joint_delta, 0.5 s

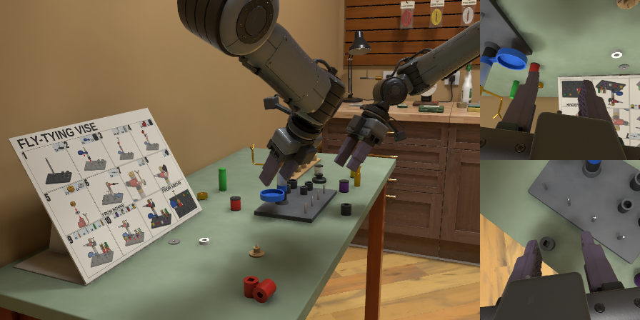R joints -55 -12 26 118 -52 -28 -19, 141 -220 123, 46 35 -82, 60 -80 -1, 48. L joints 44 31 -122 114 25 -61 -116, 269 15 149, 47 -32 -82, 56 83 0, 48. Torso joints 703. Base. Camera 58 954 424, 29 -93 -24, -96 -29 -3

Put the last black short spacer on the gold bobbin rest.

R494511422496615424460500 L448617485497624578441500 B500500500
